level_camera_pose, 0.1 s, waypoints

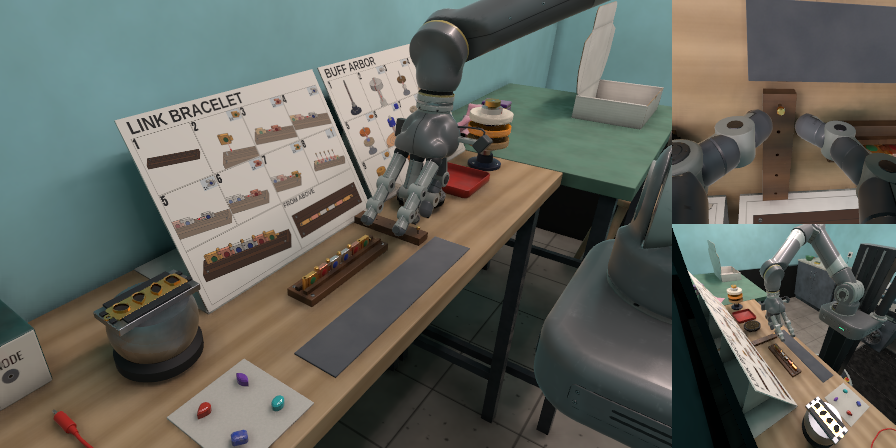R 149 409 804, -6 99 -9, -61 -11 -78, 17, tips 0 -21 176, 30 125 157, 0 19 178, -30 123 158. Camera 473, 0 48 88, 100 0 0
R537602451494599491439489422017t500500500i500500500m500500500r500500500

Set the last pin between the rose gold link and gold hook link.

R537608451494599492438490422018t500500501i500500501r500502498
